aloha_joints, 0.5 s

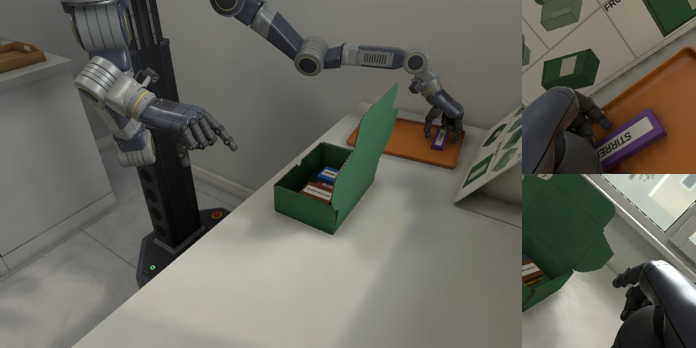R joints 37 5 3 135 50 -95 -34, 396 -246 195, 40 14 -91, 85 31 42, 72, tips 15 -12 123, 15 106 123, 6 44 74, -10 40 66, -22 39 60. L joints 29 57 -25 35 28 -53 -11, 696 401 18, 0 0 -100, -99 -10 0, 35, tips 15 -12 124, 15 -81 125, 6 -44 74, -10 -40 66, -22 -39 59. Torso joints 530. Base. Camera 853 -662 565, -51 64 -57, 80 60 -4
[0.506, 0.991, -0.439, 0.613, 0.484, -0.918, -0.199, 0.36, 0.015, -0.012, 0.124, 0.015, -0.081, 0.125, 0.006, -0.044, 0.074, -0.010, -0.040, 0.066, -0.022, -0.039, 0.059, 0.651, 0.088, 0.045, 2.365, 0.873, -1.651, -0.588, 0.75, 0.015, -0.012, 0.123, 0.015, 0.106, 0.123, 0.006, 0.044, 0.074, -0.010, 0.040, 0.066, -0.022, 0.039, 0.060, 0.530, 0.000, 0.000, 0.000]

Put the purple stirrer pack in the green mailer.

[0.505, 0.991, -0.439, 0.608, 0.484, -0.915, -0.200, 0.26, 0.015, -0.019, 0.124, 0.015, -0.073, 0.125, 0.006, -0.044, 0.075, -0.010, -0.040, 0.067, -0.021, -0.040, 0.060, 0.649, 0.090, 0.044, 2.363, 0.871, -1.650, -0.587, 0.75, 0.015, -0.012, 0.123, 0.015, 0.106, 0.123, 0.006, 0.044, 0.074, -0.009, 0.040, 0.067, -0.021, 0.039, 0.060, 0.530, 0.000, 0.000, 0.000]
